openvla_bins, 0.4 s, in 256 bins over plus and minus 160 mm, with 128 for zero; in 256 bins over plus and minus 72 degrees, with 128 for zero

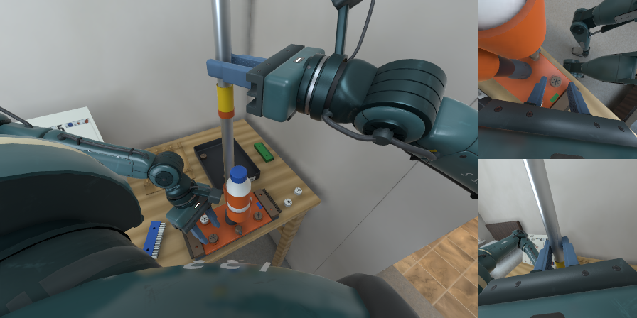R -22 -131 277, -83 -38 41, 56 -59 58, 21. L -76 187 516, 34 79 50, -53 61 -59, 40. Base. Head 32 46. Camera 566, 0 -70 -72

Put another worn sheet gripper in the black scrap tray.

128 128 128 128 128 128 0 131 136 135 128 128 128 85 128 128 128 128 128
